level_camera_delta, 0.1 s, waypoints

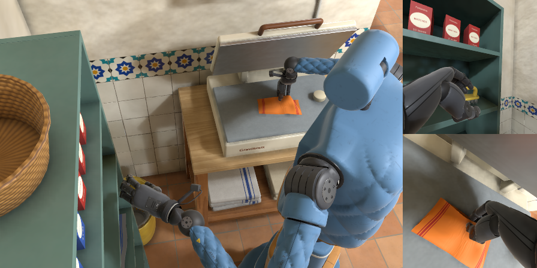R 358 1401 1350, -2 88 -47, 4 47 88, 0, tips 24 57 115, 26 71 127, 6 62 125, -14 60 121. L -201 1033 660, -41 52 75, 83 55 7, 43, tips 17 -17 123, 26 -76 125, 6 -76 125, -15 -76 121. Camera 1431, -1 77 63, 100 1 0

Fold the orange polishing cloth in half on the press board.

R500500500500500498500t503512491i499490499m500500500r500500500 L499500500500500500499t500501500i500500500m500500500r500500500
